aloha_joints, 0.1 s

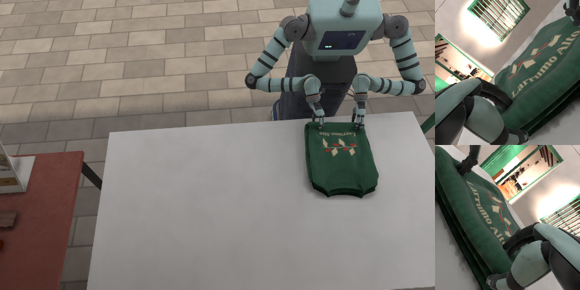R joints 35 44 -46 135 32 -96 81, 448 -108 64, 33 1 -94, 90 30 31, 44, tips 13 11 105, 18 67 105, 4 68 105. L joints 49 38 -62 131 38 -121 121, 447 77 64, 34 0 -94, -94 0 -34, 44, tips 13 -11 104, 17 -67 106, 3 -68 105. Torso joints 214. Base. Camera 1264 -537 1284, -50 -4 -87, -2 100 -4
[0.851, 0.666, -1.085, 2.285, 0.663, -2.118, 2.104, 0.54, 0.013, -0.011, 0.104, 0.017, -0.067, 0.106, 0.003, -0.068, 0.105, 0.610, 0.761, -0.809, 2.348, 0.562, -1.670, 1.416, 0.54, 0.013, 0.011, 0.105, 0.018, 0.067, 0.105, 0.004, 0.068, 0.105, 0.214, 0.000, 0.000, 0.000]

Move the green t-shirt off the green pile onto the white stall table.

[0.847, 0.673, -1.107, 2.275, 0.629, -2.088, 2.106, 0.55, 0.013, -0.010, 0.105, 0.017, -0.067, 0.106, 0.004, -0.067, 0.105, 0.602, 0.763, -0.830, 2.333, 0.516, -1.635, 1.406, 0.55, 0.013, 0.011, 0.105, 0.017, 0.067, 0.105, 0.004, 0.067, 0.105, 0.214, 0.000, 0.000, 0.000]
